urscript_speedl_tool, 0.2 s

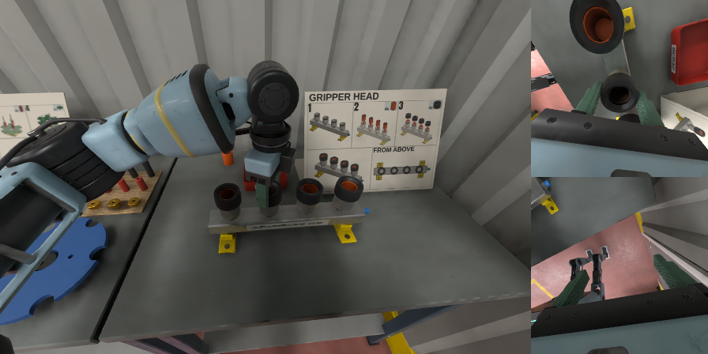R 419 127 73, 0 100 0, 99 0 -12, 110. L 8 297 288, 0 100 0, 38 0 92, 56. Base. Head 7 41. Camera 437, 0 66 75, 100 0 0

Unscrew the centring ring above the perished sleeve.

speedl(in_tool([0.000, 0.000, 0.000, 0.00, 0.00, 0.00]), a=5) # right
rq_move(0) # right
speedl(in_tool([0.000, 0.000, -0.007, 0.00, 0.00, 0.00]), a=5) # left
rq_move(142) # left
set_base([0.000, 0.000, 0.00])
set_head([0.00, 0.00])
